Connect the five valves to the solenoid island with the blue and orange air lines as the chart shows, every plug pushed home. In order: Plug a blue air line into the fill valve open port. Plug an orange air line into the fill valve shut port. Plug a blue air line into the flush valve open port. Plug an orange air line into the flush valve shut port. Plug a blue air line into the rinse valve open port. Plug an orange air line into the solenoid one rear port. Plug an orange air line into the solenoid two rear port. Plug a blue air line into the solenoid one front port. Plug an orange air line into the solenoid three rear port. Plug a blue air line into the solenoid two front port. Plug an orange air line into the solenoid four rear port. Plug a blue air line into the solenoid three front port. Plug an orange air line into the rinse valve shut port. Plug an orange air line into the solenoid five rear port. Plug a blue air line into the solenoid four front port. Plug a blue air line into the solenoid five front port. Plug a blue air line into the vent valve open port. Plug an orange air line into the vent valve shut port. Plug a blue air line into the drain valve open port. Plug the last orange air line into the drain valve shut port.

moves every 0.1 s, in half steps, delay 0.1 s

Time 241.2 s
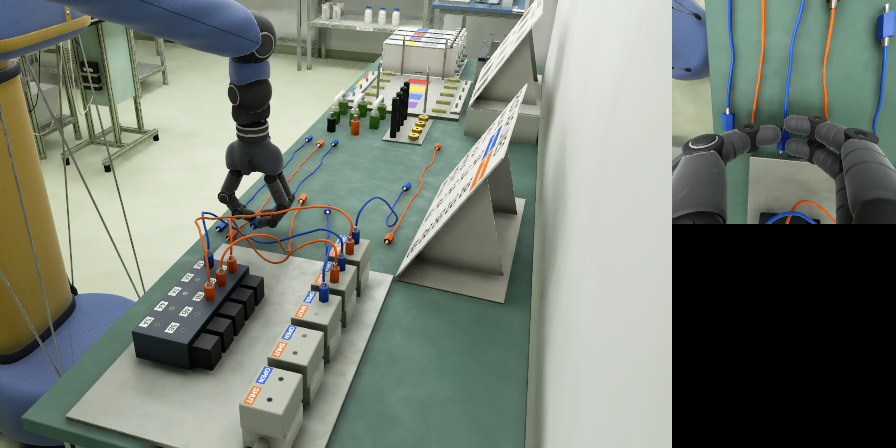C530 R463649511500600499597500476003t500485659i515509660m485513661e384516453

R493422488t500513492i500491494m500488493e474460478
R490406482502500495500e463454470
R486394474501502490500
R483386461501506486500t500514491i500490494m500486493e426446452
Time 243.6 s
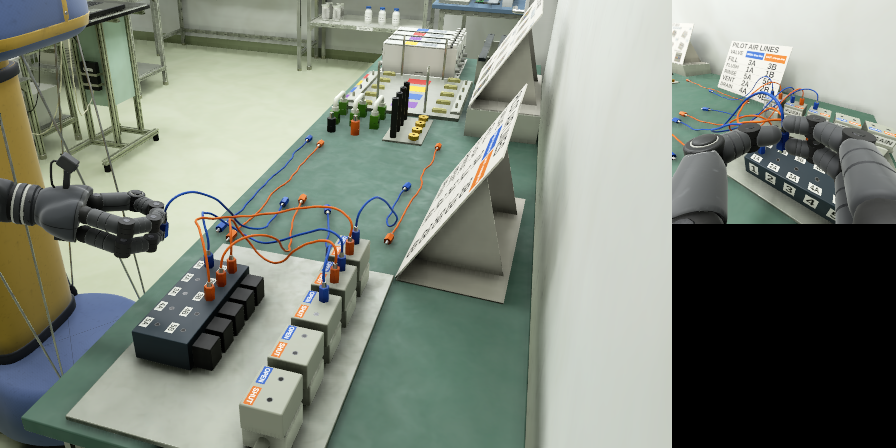C530 R435622449598517513514497401002t500485659i515508660m485512661e282522424

R524570510504500473500e609594509
R547544515502500483500e578586514
R550518516501502490500e548560513
R534506513500502496500
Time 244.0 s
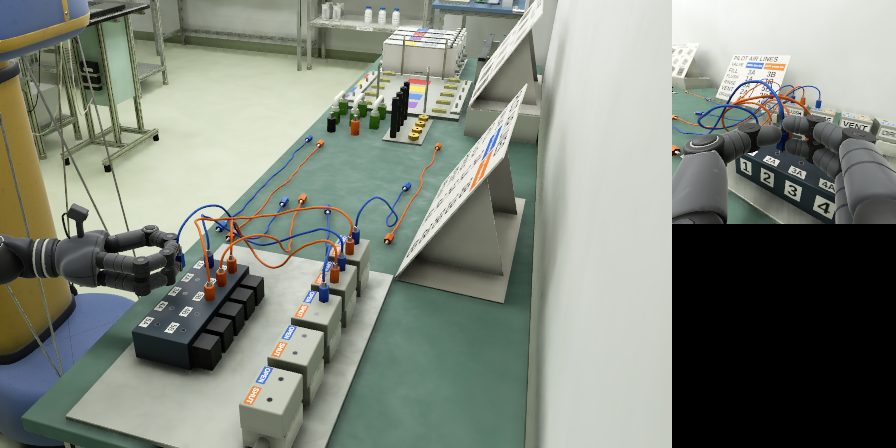C530 R443632450599503514514498401002t500485659i515508660m485512661e298537426

R521500509
R513498507
R506500503
R504500503
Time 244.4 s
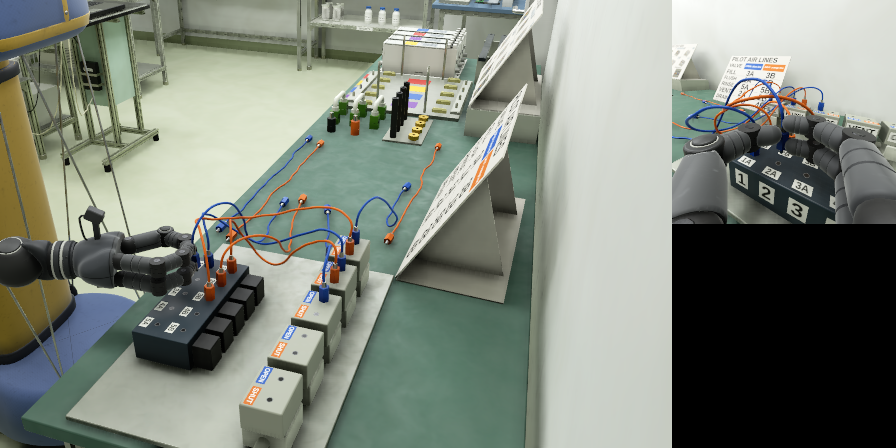C530 R446632451599502513513497401002t500485659i515508660m485512661e301539427

hold
hold
hold
hold
hold
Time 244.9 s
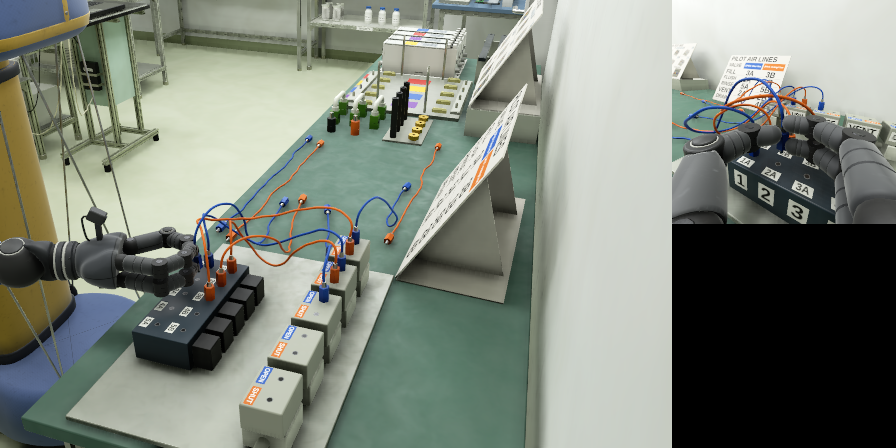C530 R446633451599502513513497401002t500485659i515508661m485512661e301539427

hold
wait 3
R492510507496500497500
R487520509493500495500
R493518508
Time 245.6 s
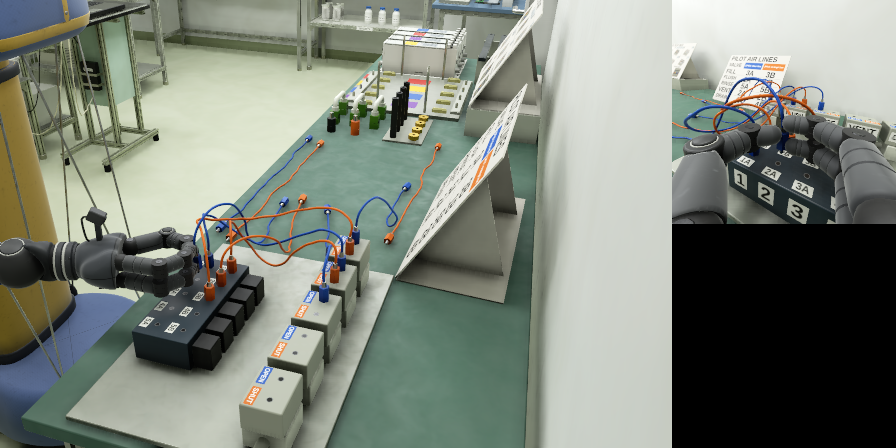C530 R445635451599502513513496401002t500485659i515508661m485512661e302541427

R502506504
R506502503
R506502503
R502504504
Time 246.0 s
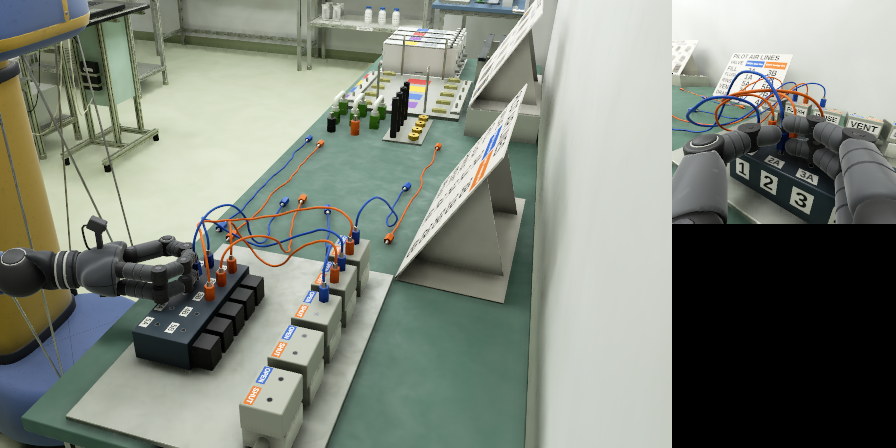C530 R446637452599500513513494401002t500486659i515507661m485512661e303543428

R500506504
R499508503
R497508504
hold
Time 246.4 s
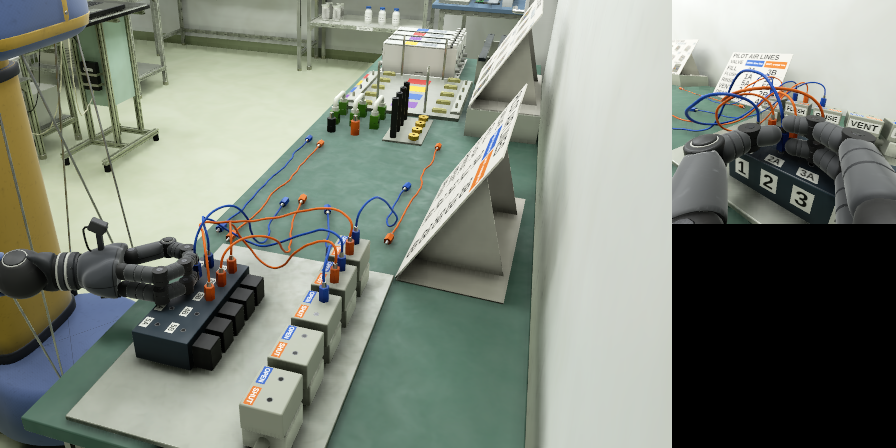C530 R446637452599501513513494401002t500485659i515507661m485512661e304544428

hold
hold
R497510504
R496516502
R496520502
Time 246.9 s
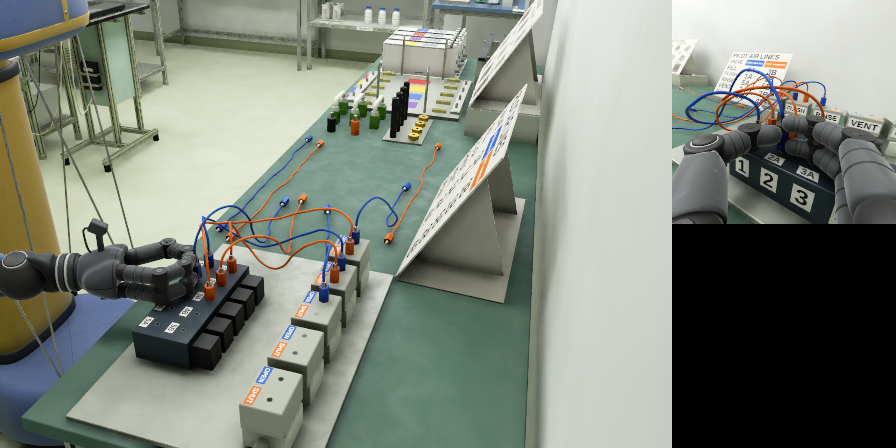C530 R446638452599500513513494401002t500485659i515507661m485512661e304545428

R496520502
R496518500
R496516500
R496510500
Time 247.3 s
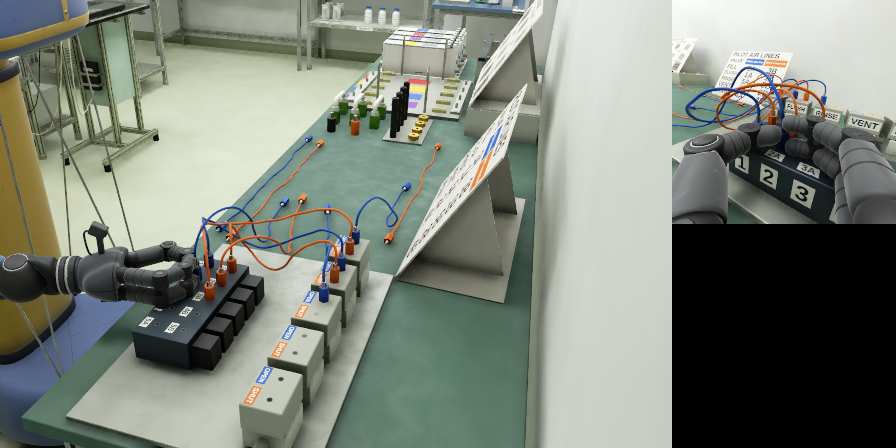C530 R446639452599500513513493401002t500485660i515507661m485512661e305545428

R496504502e507504501
R496500502
R497498504
hold
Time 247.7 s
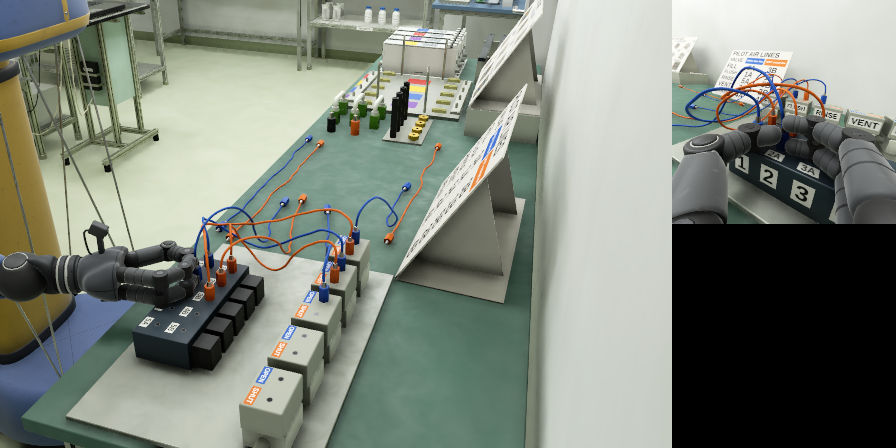C530 R446639452599501513513493401002t500485660i515507661m485512661e305544428

hold
Rt500517489i500489492m500484492
R497496504t500507495i500499496m500495496
Rt500495498i500511499m500506498
Rt500491499i500513499m500510499
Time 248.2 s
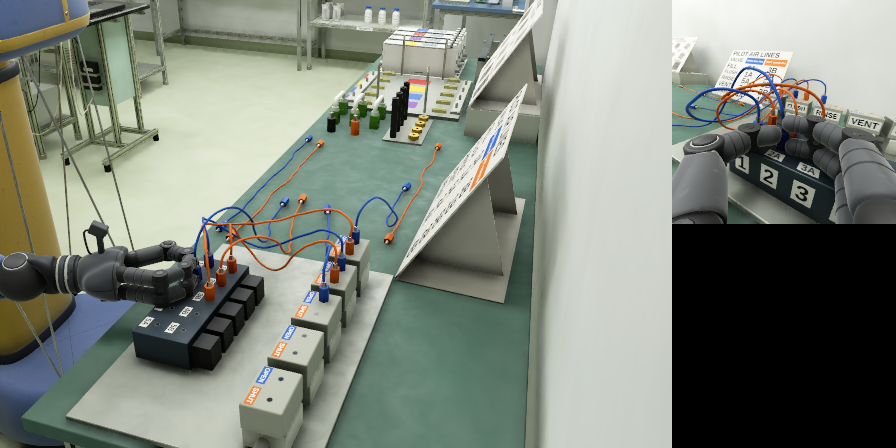C530 R446639452599501513513493401003t500485659i515509660m485513661e304544428

Rt500489500i500514500m500511499
R496496502t500493501i500508501m500509501
R496494502t500498500m500507500
R491494500
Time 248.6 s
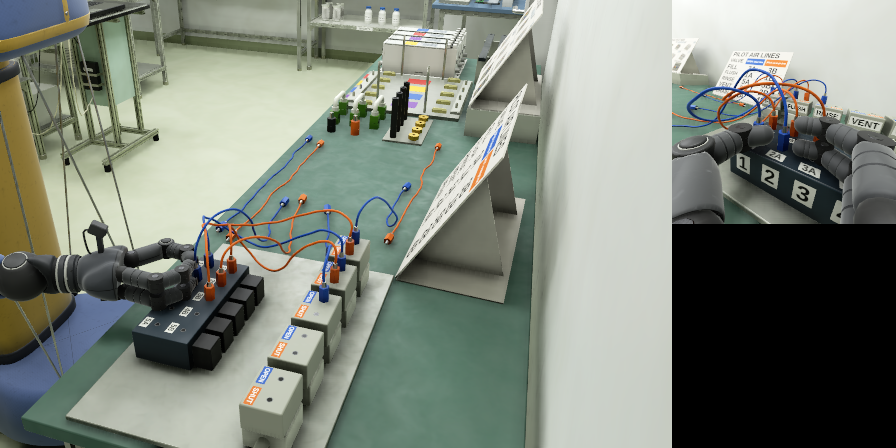C530 R445639452599501513513494401025t500475659i515523660m485524660e304544428

R477490499t500501500m500500501
R462486498m500497500
R443476497
R433464498500500504500
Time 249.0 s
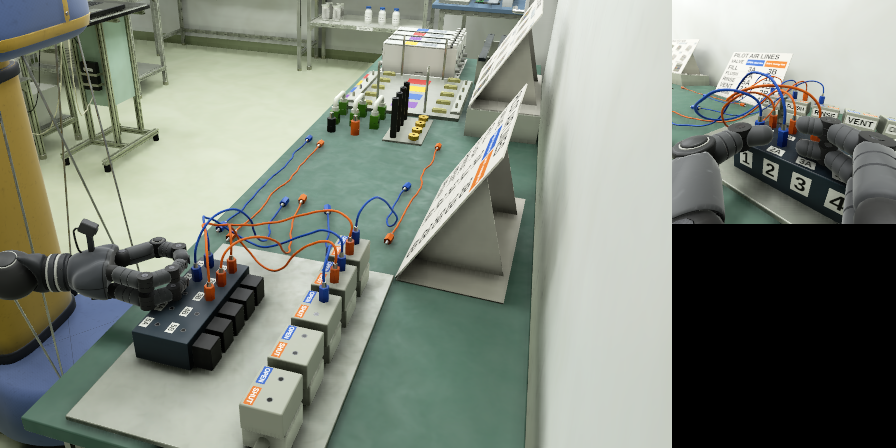C530 R440637451599501513513494401025t500476658i515523660m485524660e298541427

R441448505500500516500
R460432515499500528500m500499500
R480424522496498534500
R494426526490496540500
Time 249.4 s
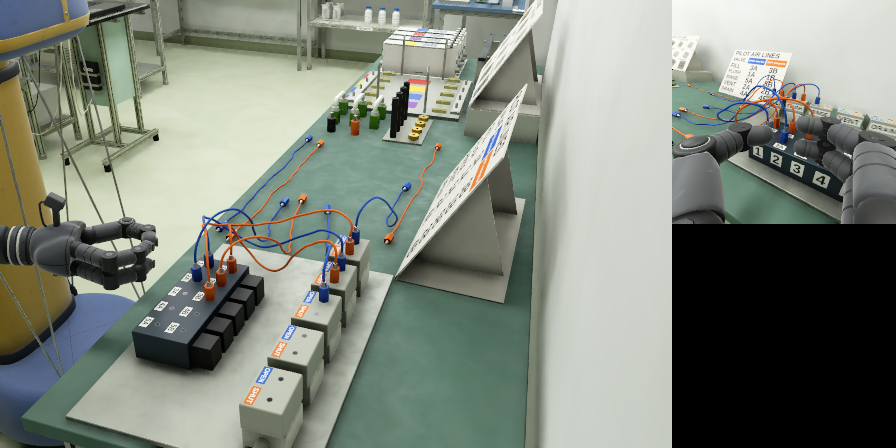C530 R429626452598515512512496401024t500476659i515523660m485523660e278523425

R504432528485494540500
R507436530479492541500
R511442533475488541500
R514448538469484540500
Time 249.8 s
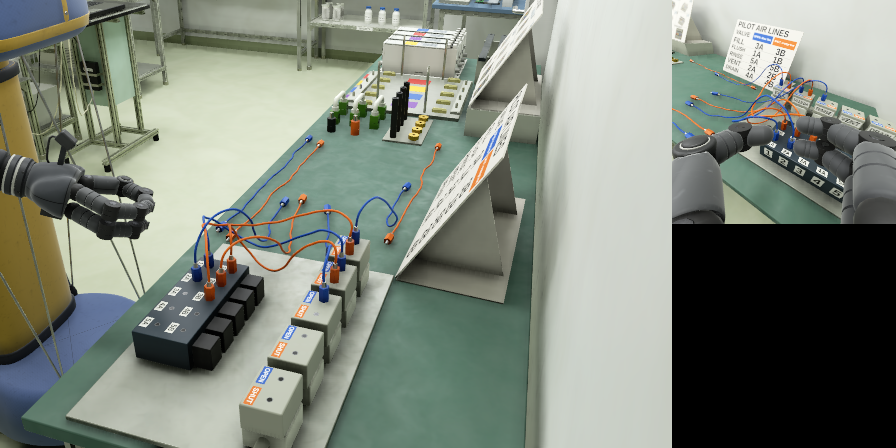C530 R430613458590542511518488402024t500476659i515523660m485523660e265512427

R517454543465480540500
R520460549463474541500
R523468551461470542500
R525476555461468542500e623498483
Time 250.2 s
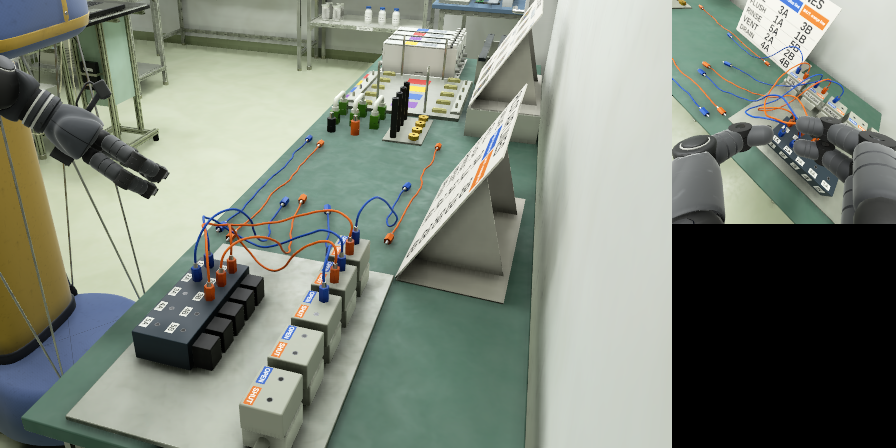C530 R433606467573568510539472412024t500476659i515523660m485523660e274512425

R527482558464464542500
R527484563466460546500
R530490563470464546500i500499500
R528496560476468543500
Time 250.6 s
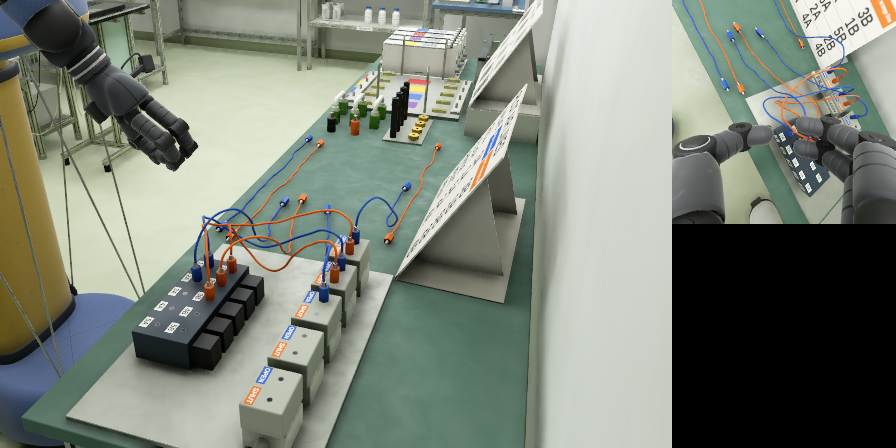C530 R437603478548587507568468434024t500476659i515523660m485523660e305510423

R527500563481470540500
R526504565485474540500
R527512567487476539500
R530524572489476538500
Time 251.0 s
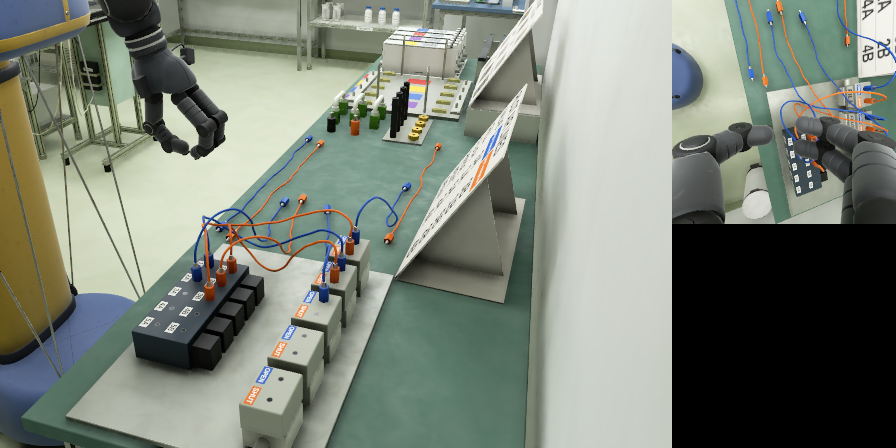C530 R442604490521598504587483454024t500476659i515522660m485523660e340507429

R532538576491478534500
R529564573495482523500
R522588565497484511500
R512602548499488503500
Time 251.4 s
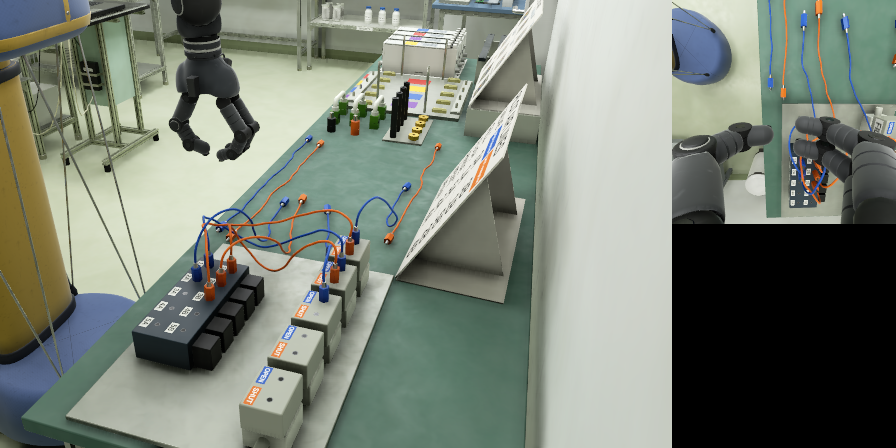C530 R448616504500600500595500468024t500476659i515522660m485523660e366511441

R508604532499492498500e553468530
R506594519
R506578511e528492519
R499558507e511518508
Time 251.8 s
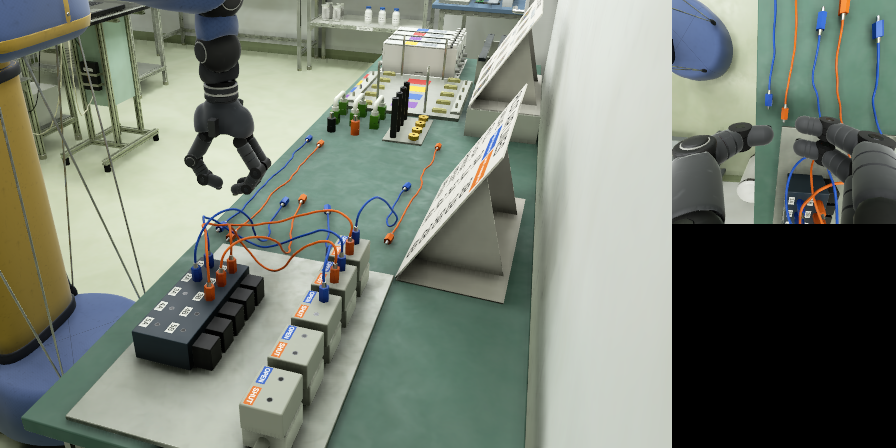C530 R450637510499600499596500473024t500476659i515522660m485523660e375511446

R499534503
R498518501
R498506501
R499502503
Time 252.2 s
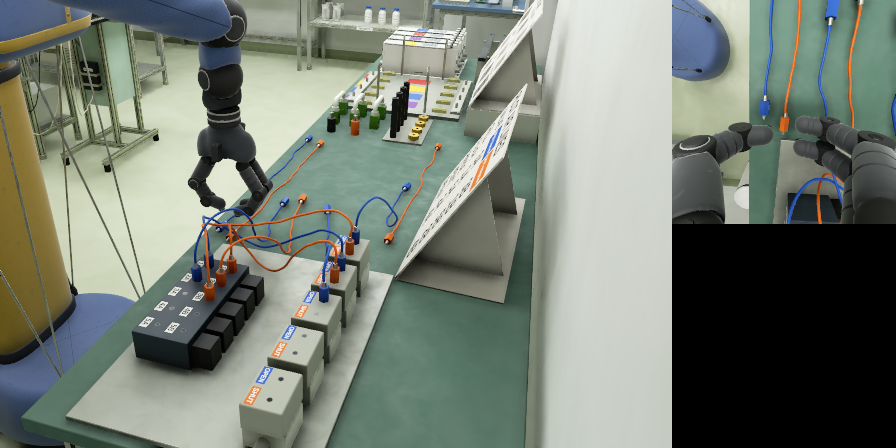C530 R451644510500600500596500473024t500476659i515522660m485523660e375513447

R499502503
hold
hold
hold
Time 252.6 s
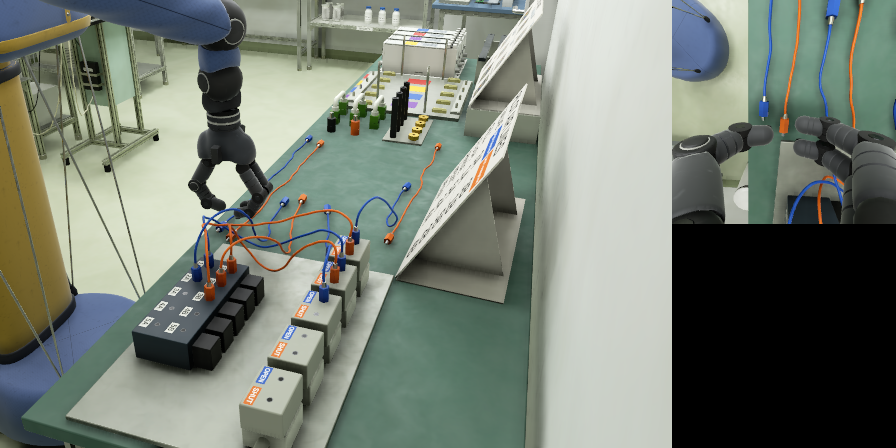C530 R451645510500600500596500473024t500476659i515522660m485523660e375513447

R499508503502500508500t500501500i500499500
R501520502504500516500t500503499i500498499m500498499
R502526504506500519500t500501500i500499500m500499500
R502526504506500519500
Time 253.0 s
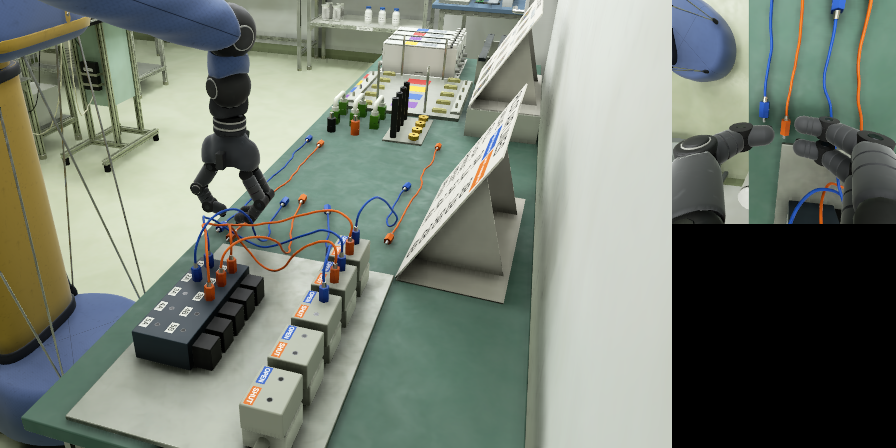C530 R451649510491600503596509473021t500478658i515521660m485522659e380516450

R501526502502500517500
R501526502501500511500i500501500
R499524503
R496518502
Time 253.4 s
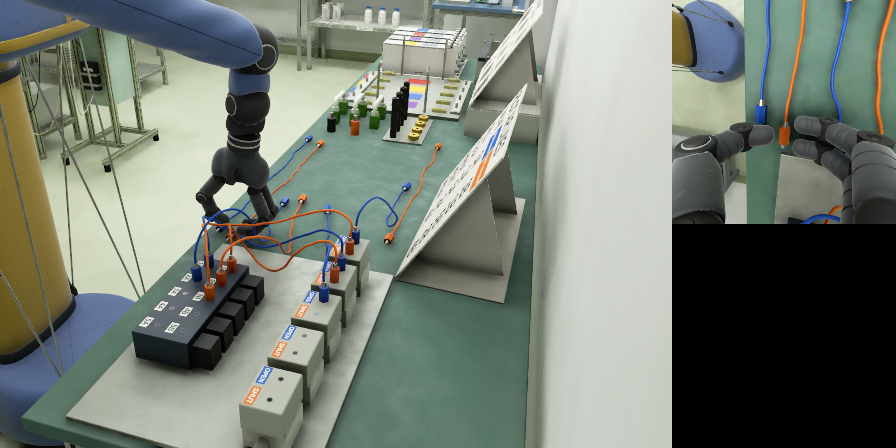C530 R451655510482598505595518473022t500477659i515521660m485522660e385520454

R498510501
R499504503
hold
Rt500504500i500496500m500496500
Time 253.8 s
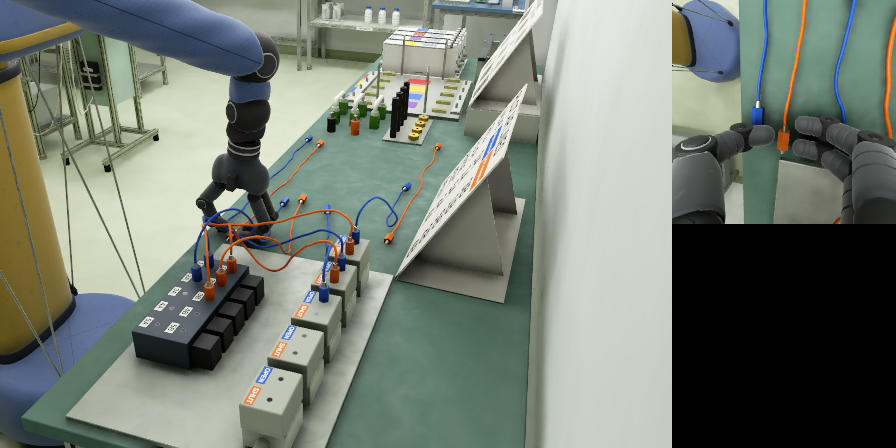C530 R451657510483598505595518473022t500478658i515522660m485522660e385521454

Rt500505500i500495500
Rm500496500
Rt500503500i500495500m500496500
Rt500503500i500495500m500496500
